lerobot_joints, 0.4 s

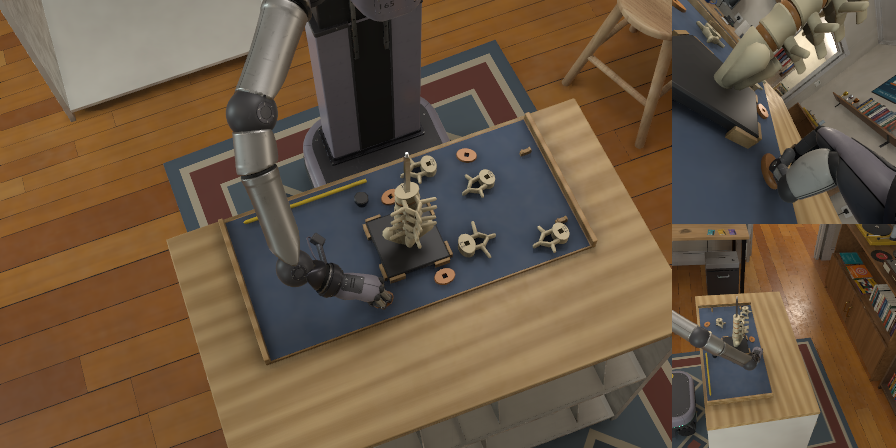R joints 81 42 45 54 25 -47 -123, 573 -209 809, 19 32 -93, 46 81 37, 0, tips 24 42 73, 15 39 104, 5 37 62, -8 33 55. Torso joints 806. Base. Camera 1181 -386 2475, -43 8 -90, 33 94 -7
{"j1.pos": 81.1, "j2.pos": 42.3, "j3.pos": 44.9, "j4.pos": 53.9, "j5.pos": 25.4, "j6.pos": -46.9, "j7.pos": -122.9, "grip.pos": 0, "thumb_x.pos": 23.6, "thumb_y.pos": 41.8, "thumb_z.pos": 72.5, "index_x.pos": 14.6, "index_y.pos": 39.2, "index_z.pos": 104.3, "middle_x.pos": 5.0, "middle_y.pos": 36.7, "middle_z.pos": 62.2, "ring_x.pos": -8.1, "ring_y.pos": 33.4, "ring_z.pos": 55.3, "t1.pos": 806.2, "forward.pos": 0.0, "left.pos": 0.0, "turn_left.pos": 0.0}

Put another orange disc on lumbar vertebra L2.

{"j1.pos": 80.6, "j2.pos": 43.9, "j3.pos": 44.6, "j4.pos": 52.7, "j5.pos": 25.0, "j6.pos": -49.3, "j7.pos": -123.3, "grip.pos": 0, "thumb_x.pos": 18.0, "thumb_y.pos": 37.3, "thumb_z.pos": 67.5, "index_x.pos": 11.9, "index_y.pos": 51.9, "index_z.pos": 107.0, "middle_x.pos": 5.0, "middle_y.pos": 36.7, "middle_z.pos": 62.1, "ring_x.pos": -8.1, "ring_y.pos": 33.4, "ring_z.pos": 55.2, "t1.pos": 806.2, "forward.pos": 0.0, "left.pos": 0.1, "turn_left.pos": 0.0}
